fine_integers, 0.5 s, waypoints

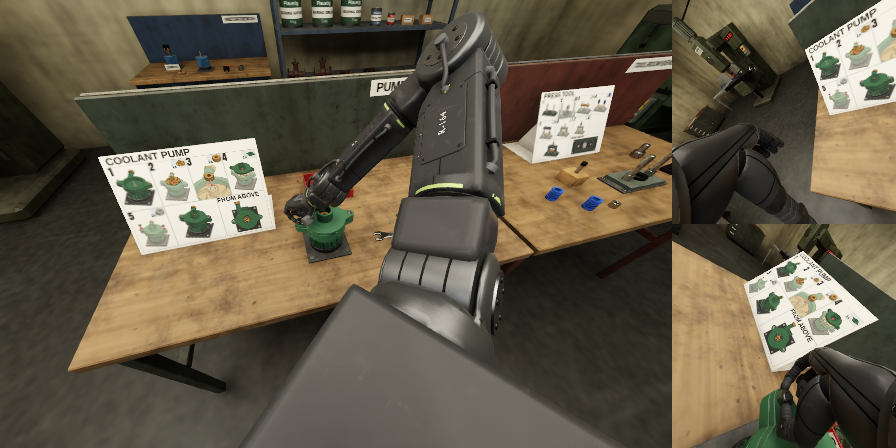R 437 -368 118, 6 0 -100, 100 2 6, 6, tips 6 26 90, 16 51 92, 6 38 53, -8 35 47, -18 35 42. L 559 104 305, 0 0 -100, -100 0 0, 81, tips 13 10 103, 18 -89 104, 3 -90 105, -11 -90 102, -24 -88 86. Base. Head -56 48. Camera 98 -64 598, 38 -56 -74, -83 -56 0
43721,-36775,11830,21682,22082,695,587,560,2598,9043,1594,5087,9242,559,3805,5274,-806,3536,4672,-1821,3540,4239,55908,10417,30501,22207,-22203,-20,8060,1264,1034,10330,1775,-8906,10425,332,-8956,10524,-1056,-9010,10210,-2368,-8789,8574,0,0,0,-9704,8300

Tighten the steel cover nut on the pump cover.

43677,-37150,11815,21664,21998,774,833,601,2391,9052,1562,5274,9233,560,3815,5277,-793,3564,4676,-1794,3542,4234,55911,10348,30500,22210,-22207,-54,8060,1264,1034,10330,1775,-8906,10425,332,-8956,10524,-1056,-9010,10210,-2368,-8789,8573,-6,-3,1,-9685,8296
